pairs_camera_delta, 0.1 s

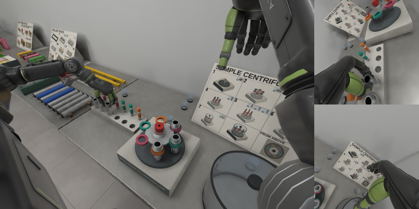R 171 -109 334, 3 78 62, 67 -47 57, 96, tips 15 -12 123, 21 106 124, 4 106 125, -13 107 122, -28 104 102. L -245 -3 742, 3 78 62, -100 -3 9, 19, tips 15 -29 124, 24 -61 126, 7 -65 126, -10 -40 58, -21 -40 53. Base. Camera 550, -3 -78 -62

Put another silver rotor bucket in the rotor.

R: position x=+0 y=+0 z=+0 | L: position x=-1 y=-15 z=-12 rotation rx=+0.0 ry=-0.1 rz=+0.1 grip=-15 thumb thumb_x=+2 thumb_y=-19 thumb_z=-6 index index_x=-2 index_y=+10 index_z=-3 middle middle_x=-1 middle_y=+14 middle_z=-6 ring ring_x=+0 ring_y=-1 ring_z=-1 little little_x=+0 little_y=+0 little_z=-1 | base forward=+0 left=+0 turn_left=+0.0
